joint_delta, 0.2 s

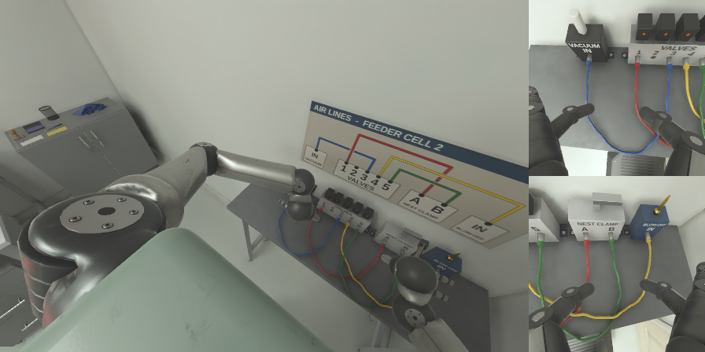R joints 21 37 -60 115 46 -91 105, 531 -217 164, 53 -25 -81, -8 -97 24, 60, tips 0 -40 137, 23 102 129, 0 38 138, -23 102 129. L joints 59 37 -82 112 -79 -60 -117, 534 153 162, 55 8 -83, -1 -99 -10, 59, tips 0 39 137, 23 -102 129, 0 -38 138, -23 -103 129. Torso joints 942. Base. Camera 119 47 807, 54 40 -74, 59 -81 0

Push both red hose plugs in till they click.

done
